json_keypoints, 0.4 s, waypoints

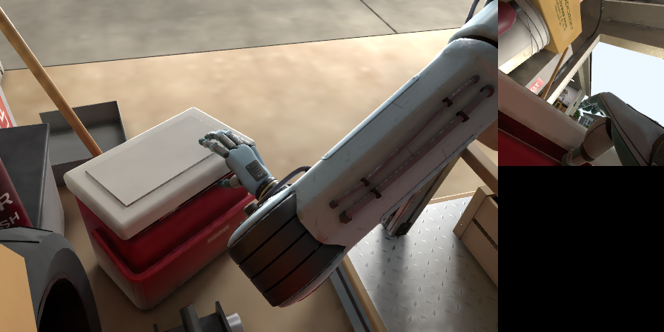R 628 -364 334, 46 -76 -47, 24 -40 88, 92, tips 15 -7 124, 21 100 126, 4 100 125, -13 101 121, -28 100 104. Camera 766 324 988, -22 -69 -69, -96 26 4
{"arm": {"points": [573.2, -273.3, 390.2, 614.6, -341.7, 284.6, 641.0, -386.9, 383.8], "thumb": [15.1, -7.3, 123.9], "index": [21.0, 99.9, 125.7], "middle": [4.3, 100.0, 125.1], "ring": [-12.7, 100.5, 121.3], "little": [-28.0, 100.5, 104.4]}}

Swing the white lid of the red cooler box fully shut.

{"arm": {"points": [572.1, -270.7, 376.4, 613.6, -339.2, 271.4, 639.8, -383.8, 368.7], "thumb": [15.0, -5.1, 125.1], "index": [20.9, 99.5, 125.7], "middle": [4.3, 100.1, 125.1], "ring": [-12.6, 100.4, 121.3], "little": [-27.9, 100.5, 104.5]}}
